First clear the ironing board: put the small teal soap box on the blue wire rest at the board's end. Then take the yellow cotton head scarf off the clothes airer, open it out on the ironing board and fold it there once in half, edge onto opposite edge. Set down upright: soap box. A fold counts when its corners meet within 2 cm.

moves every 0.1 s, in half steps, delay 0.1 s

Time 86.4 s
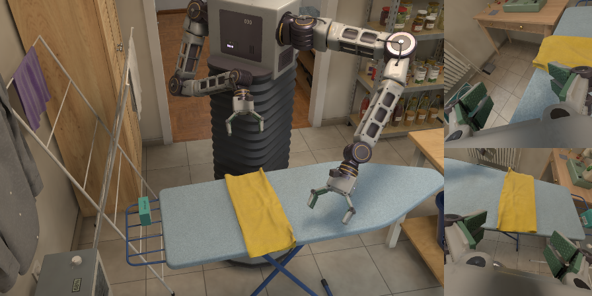C537 R513723567504569427400500494112e442722672 L576740472450561439422499563109e649643574

L513498509498512501500
L512496507499510502500e493490492
L508496506499506502500e494492493
hold
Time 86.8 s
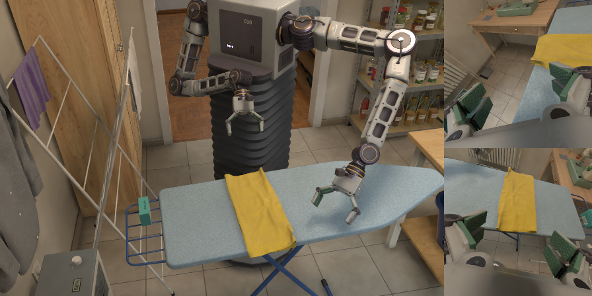C537 R513723567504569427400500494112e442722673 L579740473444559442428500569112e649640574

hold
hold
hold
hold
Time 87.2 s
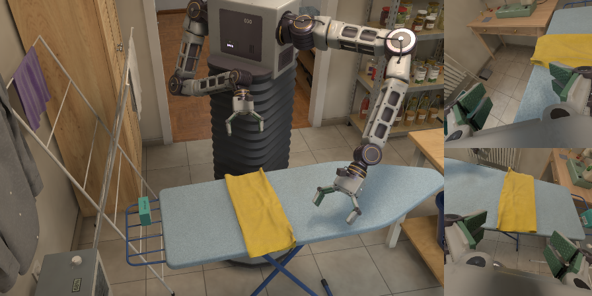C537 R513723567504569427400500494112e442721673 L580739473443559442429500570112e648639573

hold
hold
hold
hold
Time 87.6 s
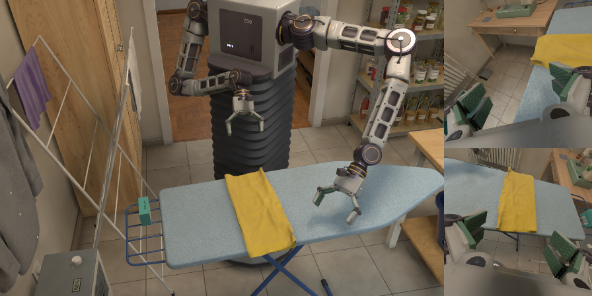C537 R513723567504569427400500494112e442721673 L580739473443559442429500570112e648639573

hold
hold
hold
hold
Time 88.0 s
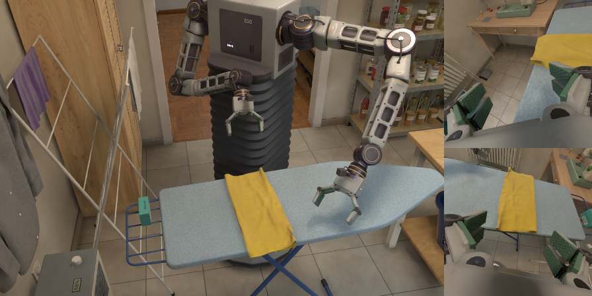C537 R513723567504569427400500494112e442721673 L580739473443559442429500570112e648639573

done
